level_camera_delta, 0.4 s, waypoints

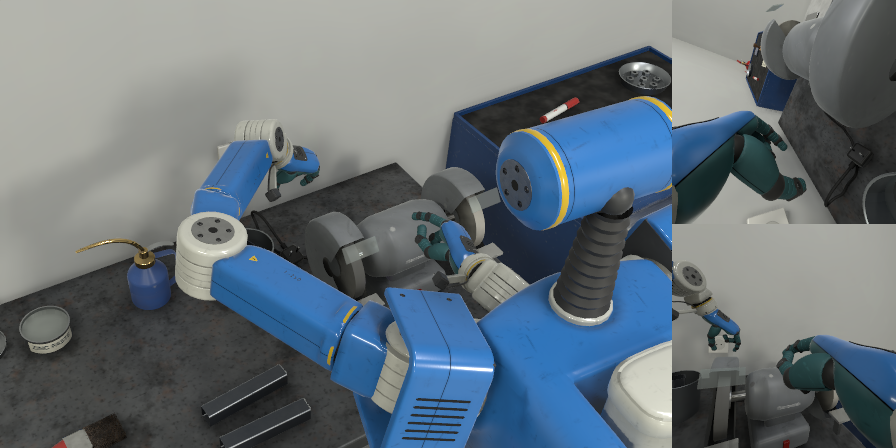R 167 994 1041, -59 69 42, 16 -41 90, 0, tips 33 78 94, 29 110 122, 5 41 64. L -66 1023 1253, -26 90 35, -86 -6 -51, 32, tips 15 -15 124, 15 -79 126, 6 -44 74. Base. Camera 2102, 2 67 74, 100 -2 0

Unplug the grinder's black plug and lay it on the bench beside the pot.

R500500500t500500500i500500500m500500500 L499489502504500502501t500500500i500500500m500500500 B500500500
